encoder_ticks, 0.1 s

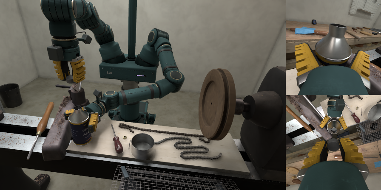R joints -13 65 2 28 -21 93 25, 723 -81 289, 0 0 -100, 19 98 0, 27. L joints 30 104 68 87 -28 -40 97, 734 -85 109, 91 -42 0, -42 -91 0, 87. Torso joints 180. Camera 1183 181 517, -86 -6 -50, -10 99 6
1899,2785,2067,2363,1809,3102,2333,27,2389,3227,2817,3033,1730,1597,3153,87,180

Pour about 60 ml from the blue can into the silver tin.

1899,2783,2067,2367,1809,3100,2334,4,2390,3226,2817,3035,1729,1596,3152,47,180
